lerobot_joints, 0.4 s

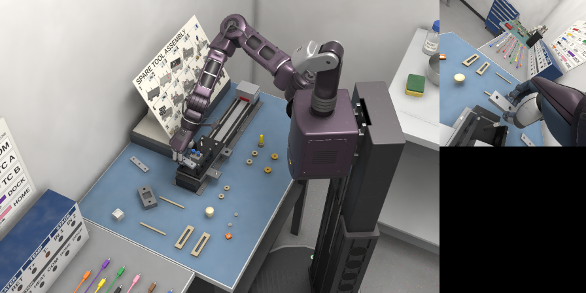R joints 106 56 -135 119 63 -23 27, 441 -146 1001, 1 0 -100, 64 77 1, 15, tips 13 26 104, 20 53 105, 5 54 105, -9 35 48, -18 35 43. Torso joints 774. Base. Camera 339 1018 2391, -1 -66 -75, -100 3 -2
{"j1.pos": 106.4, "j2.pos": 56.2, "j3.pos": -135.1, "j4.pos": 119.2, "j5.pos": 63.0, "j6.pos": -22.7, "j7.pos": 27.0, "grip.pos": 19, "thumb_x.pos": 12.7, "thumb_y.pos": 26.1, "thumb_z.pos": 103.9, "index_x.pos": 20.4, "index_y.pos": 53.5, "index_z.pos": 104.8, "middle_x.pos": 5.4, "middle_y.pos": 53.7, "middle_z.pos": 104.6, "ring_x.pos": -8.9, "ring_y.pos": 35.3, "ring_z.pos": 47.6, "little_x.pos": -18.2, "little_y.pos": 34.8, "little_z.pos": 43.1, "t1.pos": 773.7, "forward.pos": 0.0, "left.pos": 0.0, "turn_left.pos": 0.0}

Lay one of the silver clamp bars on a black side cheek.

{"j1.pos": 109.0, "j2.pos": 60.9, "j3.pos": -137.8, "j4.pos": 118.6, "j5.pos": 87.6, "j6.pos": -20.9, "j7.pos": -7.4, "grip.pos": 1, "thumb_x.pos": 14.5, "thumb_y.pos": 43.0, "thumb_z.pos": 97.8, "index_x.pos": 18.9, "index_y.pos": 44.3, "index_z.pos": 101.9, "middle_x.pos": 4.4, "middle_y.pos": 45.4, "middle_z.pos": 100.7, "ring_x.pos": -9.0, "ring_y.pos": 35.4, "ring_z.pos": 47.3, "little_x.pos": -17.8, "little_y.pos": 34.8, "little_z.pos": 43.2, "t1.pos": 774.7, "forward.pos": -0.1, "left.pos": 0.2, "turn_left.pos": 0.0}
